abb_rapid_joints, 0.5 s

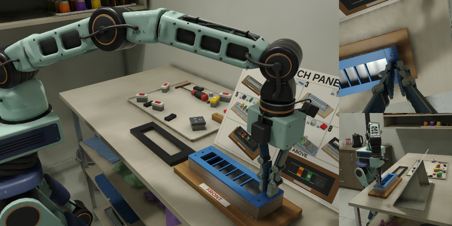R joints 56 68 -9 35 9 77 -61, 396 -591 95, 1 0 -100, -1 -100 0, 8. Torso joints 379. Base. Camera -70 -933 545, 49 76 -44, 82 -56 -6
MoveAbsJ [55.6,67.9,-9.3,35.2,9.3,77.2,-60.7], vmax, fine, tool0;
g_MoveTo 8.0;
Set_torso [379.2];
Set_base [0.0,0.0,0.0];

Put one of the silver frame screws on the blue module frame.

MoveAbsJ [55.6,67.5,-9.3,36.1,9.3,76.7,-60.8], vmax, fine, tool0;
g_MoveTo 6.5;
Set_base [-0.1,-0.2,0.0];
